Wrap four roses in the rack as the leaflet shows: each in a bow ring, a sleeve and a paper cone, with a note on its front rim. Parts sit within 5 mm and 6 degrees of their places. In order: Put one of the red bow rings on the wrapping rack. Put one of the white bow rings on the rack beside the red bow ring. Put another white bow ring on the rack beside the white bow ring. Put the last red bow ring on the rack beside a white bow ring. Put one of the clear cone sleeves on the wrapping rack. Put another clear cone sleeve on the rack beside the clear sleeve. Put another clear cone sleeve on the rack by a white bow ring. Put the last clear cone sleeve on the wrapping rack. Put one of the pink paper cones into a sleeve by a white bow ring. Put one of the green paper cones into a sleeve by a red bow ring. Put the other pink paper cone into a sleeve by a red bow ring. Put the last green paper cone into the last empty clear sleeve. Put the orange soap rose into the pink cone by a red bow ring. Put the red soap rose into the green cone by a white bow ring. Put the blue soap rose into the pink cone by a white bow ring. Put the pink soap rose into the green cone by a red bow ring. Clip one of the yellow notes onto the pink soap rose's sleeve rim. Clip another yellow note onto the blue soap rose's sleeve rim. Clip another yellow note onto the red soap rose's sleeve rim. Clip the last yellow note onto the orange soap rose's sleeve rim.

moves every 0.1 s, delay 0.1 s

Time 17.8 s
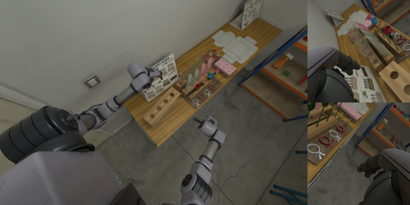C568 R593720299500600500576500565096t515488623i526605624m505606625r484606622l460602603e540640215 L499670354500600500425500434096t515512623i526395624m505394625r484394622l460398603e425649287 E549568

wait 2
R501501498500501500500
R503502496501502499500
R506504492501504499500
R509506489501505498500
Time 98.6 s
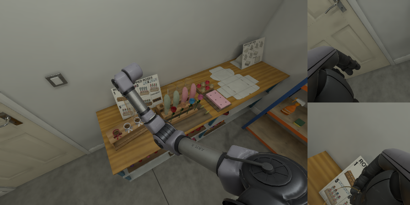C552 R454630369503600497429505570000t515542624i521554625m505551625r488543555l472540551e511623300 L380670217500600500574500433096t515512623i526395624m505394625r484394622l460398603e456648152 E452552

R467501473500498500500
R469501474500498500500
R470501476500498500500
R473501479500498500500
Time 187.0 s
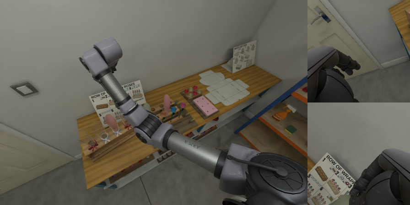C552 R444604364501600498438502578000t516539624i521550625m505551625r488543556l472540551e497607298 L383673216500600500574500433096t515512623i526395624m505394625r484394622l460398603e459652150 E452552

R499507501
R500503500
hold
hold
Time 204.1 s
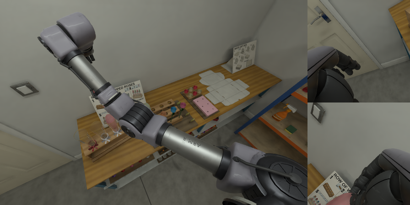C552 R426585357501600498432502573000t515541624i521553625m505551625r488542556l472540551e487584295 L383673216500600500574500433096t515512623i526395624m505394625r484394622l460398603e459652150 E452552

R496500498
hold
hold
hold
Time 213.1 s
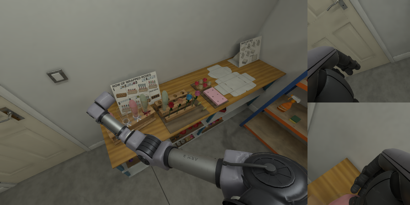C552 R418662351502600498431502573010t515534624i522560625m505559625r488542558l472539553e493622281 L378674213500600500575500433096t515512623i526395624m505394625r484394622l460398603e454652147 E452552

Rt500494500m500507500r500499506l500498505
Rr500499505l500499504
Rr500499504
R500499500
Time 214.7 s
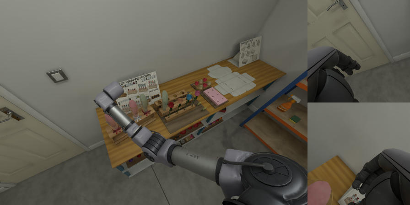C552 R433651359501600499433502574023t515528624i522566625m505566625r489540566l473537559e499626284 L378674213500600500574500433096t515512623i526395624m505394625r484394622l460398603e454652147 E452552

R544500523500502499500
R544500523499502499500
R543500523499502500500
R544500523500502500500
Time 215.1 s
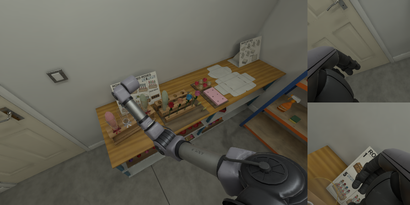C552 R451650369502600498435502576023t515528624i522566625m505566625r489540565l473537559e510632292 L378674213500600500575500433096t515512623i526395624m505394625r484394622l460398603e454652147 E452552

R544500523500502500500
R543500523500502500500
R543499523
R543500523500502500500
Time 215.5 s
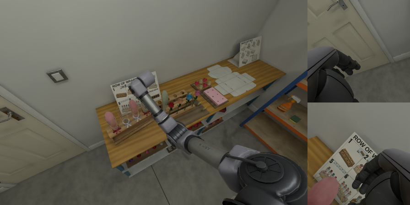C552 R472650380501600499437502578023t515528624i522566625m505566625r489540566l473537559e529635302 L378674213500600500574500433096t515512623i526395624m505394625r484394622l460398603e454652147 E452552

R544500524
R544500523500502500500
R545500522500502500500
R544500522500502500500
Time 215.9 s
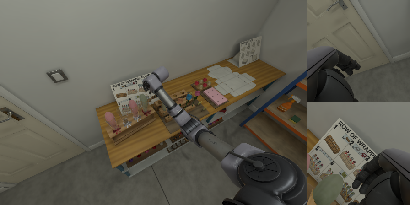C552 R489651388501600498439502579023t515528624i522566625m505566625r489540565l473537559e543634308 L378674213500600500574500433096t515512623i526395624m505394625r484394622l460398603e454652147 E452552

R545500524500502501500
R541500522500502501500
R539503520500502500500
R531509517
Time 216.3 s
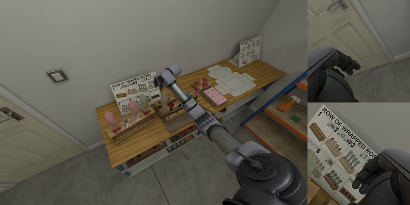C552 R507651398501600498441502581023t515528624i522566625m505566625r489540565l473537559e560629314 L378674213500600500574500433096t515512623i526395624m505394625r484394622l460398603e454652147 E452552

R521517511500501500500
R510519505
R504518502
R501516501
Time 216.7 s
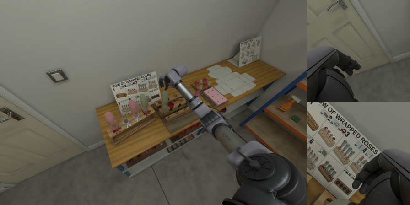C552 R515657402501600498442502582023t515528624i522566625m505566625r489540565l473537559e567627315 L378674213500600500575500433096t515512623i526395624m505394625r484394622l460398603e454652147 E452552

R500515500
R500514500
R499513500
R499508500
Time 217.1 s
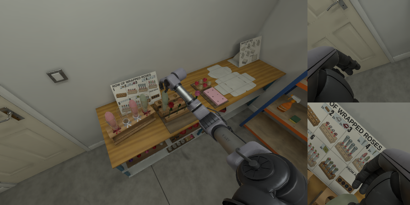C552 R515664402501600498442502582023t515528624i522566625m505566625r489540565l473537559e566629313 L378674213500600500575500433096t515512623i526395624m505394625r484394622l460398603e454652147 E452552

hold
hold
Ri500499500
Rt500503500i500496500m500496500
Rt500504500i500495500m500495500
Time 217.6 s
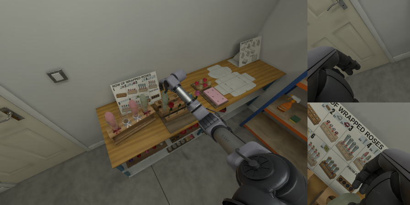C552 R515665402501600498442502582022t515528624i522566625m505566625r489540565l473537559e566630313 L378674213500600500575500433096t515512623i526395624m505394625r484394622l460398603e454652147 E452552

Rt500504500i499495500m500495500
Rt500504500i499495500m500495500
Rt500503500i499494500m500495500
Rt500504500i499494500m500495500
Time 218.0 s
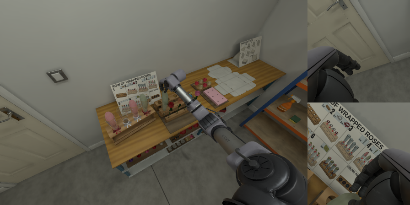C552 R515665402501600498442502582011t515533624i521559626m505559625r489540566l473537559e566630313 L378674213500600500575500433096t515512623i526395624m505394625r484394622l460398603e454652147 E452552

Rt500504500i499494500m500495500
Rt500504500i499495500m500495500
Rt500504500m500495499
Rt500504500m500497500
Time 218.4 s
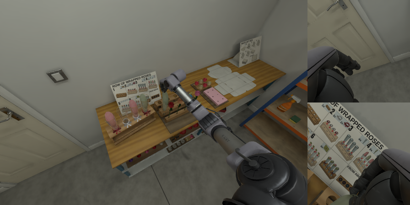C552 R515665402501600498442502582000t515538624i521552626m505552625r489540566l473537559e566630313 L378674213500600500575500433096t515512623i526395624m505394625r484394622l460398603e454652147 E452552

Rt500502499i500496499m500499499
Rt501506497i500494497m500497498r500500499l500500498
Rt501509496i499493497m500496497r500500497
Rt501510497i500495498m500496498l500500497
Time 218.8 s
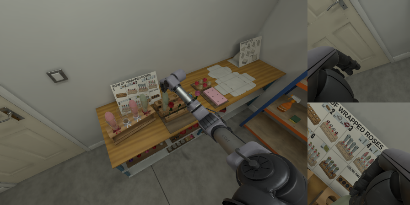C552 R515665402501600498442502582000t515538624i521550625m505551625r489540565l473537558e566630313 L378674213500600500575500433096t515512623i526395624m505394625r484394622l460398603e454652147 E452552

Rr500500497
Rr500500497l500500498
Rl500500498
Rr500500497l500500498
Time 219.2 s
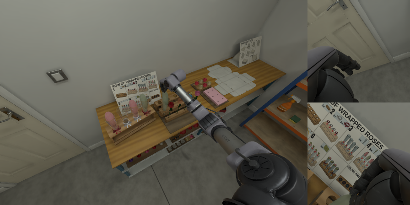C552 R515665402501600498442502582000t515539624i521551626m505551625r489540561l473537556e566630313 L378674213500600500575500433096t515512623i526395624m505394625r484394622l460398603e454652147 E452552

hold
Rr500501497l500501498
hold
R500498500
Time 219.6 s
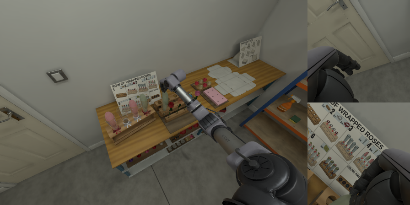C552 R515665402501600498442502582000t515539624i521551626m505551625r488541557l473538553e566630313 L378674213500600500575500433096t515512623i526395624m505394625r484394622l460398603e454652147 E452552

R500495500r500501499l500501499
R501491500
R501488500
R500485500r500501499l500501499
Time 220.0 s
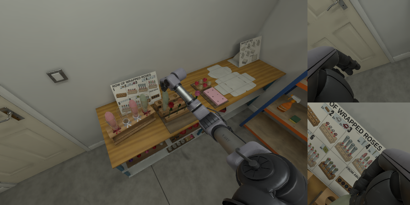C552 R515662402501600498442502582000t515539624i521551626m505551625r488542556l472539552e566629313 L378674213500600500575500433096t515512623i526395624m505394625r484394622l460398603e454652147 E452552

R499482500
R499479500
R500475500
R500471500
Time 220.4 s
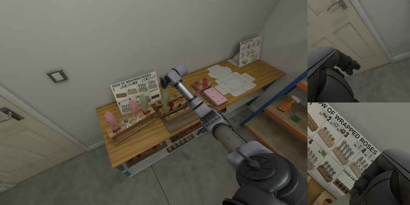C552 R515654402501600498442502582000t515539624i521551626m505551625r488543555l472540551e567627315 L378674213500600500575500433096t515512623i526395624m505394625r484394622l460398603e454652147 E452552

R500471500
R499469500
R499468500
R497467499
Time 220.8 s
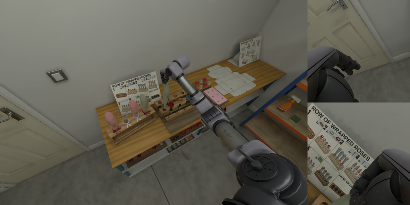C552 R515641402501600499442502582000t515539624i521551626m505551625r488543555l472540551e567623318 L378674213500600500575500433096t515512623i526395624m505394625r484394622l460398603e454652147 E452552

R496466498
R494465498
R492464497
R490464496
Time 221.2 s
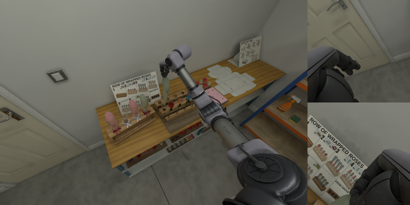C552 R513626402501600498443502582000t515539624i521551626m505551625r488543555l472540551e564618322 L378674213500600500575500433096t515512623i526395624m505394625r484394622l460398603e454652147 E452552

R489464496500499500500
R489464496
R489463495
R489464495
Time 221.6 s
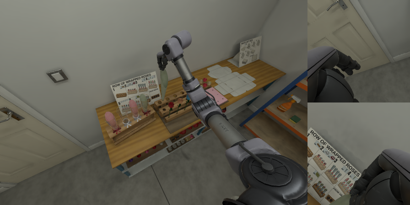C552 R508609399500600499442501581000t515539624i521551626m505551625r488543555l472540551e552611326 L378674213500600500575500433096t515512623i526395624m505394625r484394622l460398603e454652147 E452552

R488463496
R486466495
R483468493
R478472490
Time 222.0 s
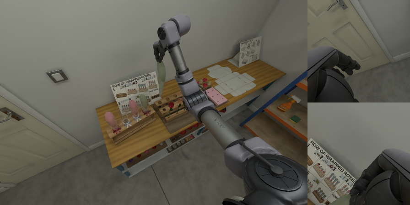C552 R502594397500600498442502581000t515539624i521551626m505551625r488543555l472540551e539603328 L378674213500600500575500433096t515512623i526395624m505394625r484394622l460398603e454652147 E452552

R472476487500499500500
R468485484
R466491482
R465496482
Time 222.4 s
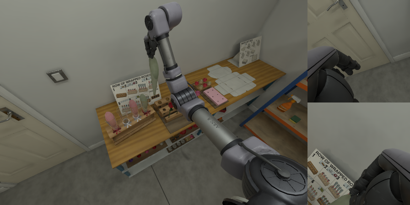C552 R490587391500600498441501581000t515539624i521551626m505551625r488543555l472540551e528599326 L378674213500600500575500433096t515512623i526395624m505394625r484394622l460398603e454652147 E452552

R464499482
R464501482500499499500
R464501482
R464501482
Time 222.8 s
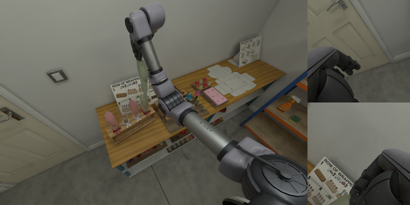C552 R475586383501600499441502580000t515539624i521551626m505551625r488543555l472540551e514598320 L378674213500600500575500433096t515512623i526395624m505394625r484394622l460398603e454652147 E452552

R463500482
R463500483m500497499
R463501483
R463501482
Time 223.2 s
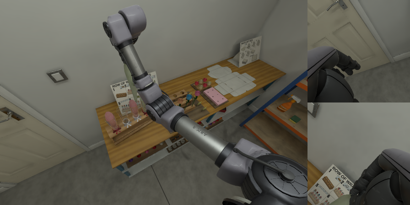C552 R459586376501600499441502580000t515539624i521551626m505551625r488543555l472540551e503596312 L378674213500600500575500433096t515512623i526395624m505394625r484394622l460398603e454652147 E452552

R464500483500499501500
R464500483
R466503484
R473509486
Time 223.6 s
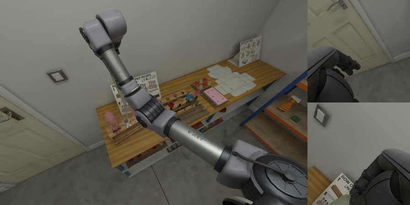C552 R444586368501600498440502580000t515539624i521551626m505551625r488543555l472540551e493593304 L378674213500600500575500433096t515512623i526395624m505394625r484394622l460398603e454652147 E452552

R482518490
R491524495
R497524499
R500524500
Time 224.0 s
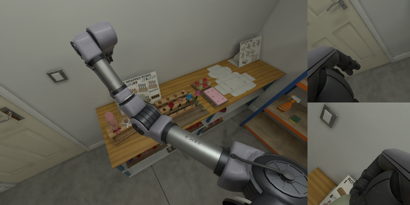C552 R437594365501600498440502580000t515539624i521551626m505551625r488543555l472540551e490596299 L378674213500600500575500433096t515512623i526395624m505394625r484394622l460398603e454652147 E452552

R501524500
R500523500
R499519501
R500516501
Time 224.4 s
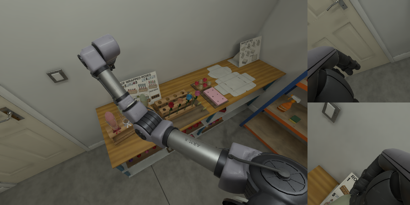C552 R437605365501600498440502580000t515539624i521551626m505551625r488543555l472540551e492604297 L378674213500600500575500433096t515512623i526395624m505394625r484394622l460398603e454652147 E452552

R501511500
R500507500
hold
hold
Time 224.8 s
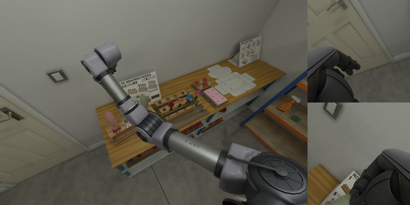C552 R437608365500600498440501580000t515539624i521551626m505551625r488543555l472540551e493606297 L378674213500600500575500433096t515512623i526395624m505394625r484394622l460398603e454652147 E452552

R501500499
R501503499
R500507499501500499500
R500510499502501499500
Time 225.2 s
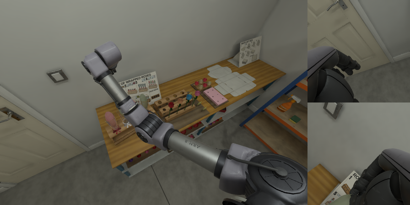C552 R437609365501600499440501580000t515539624i521551626m505551625r488543555l472540551e493607296 L378674213500600500575500433096t515512623i526395624m505394625r484394622l460398603e454652147 E452552

R500513498502501499500
R500517498502501499500
R500521498502501499500
R500523499
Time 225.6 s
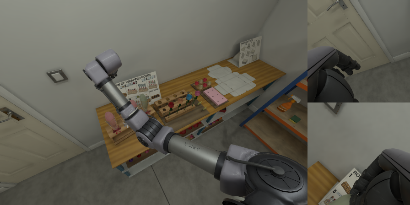C552 R437615364502600502441500581000t515539624i521551626m505551625r488543555l472540551e493611294 L378674213500600500575500433096t515512623i526395624m505394625r484394622l460398603e454652147 E452552

R500527500501500500500
R500528500
R501528500
R501528500
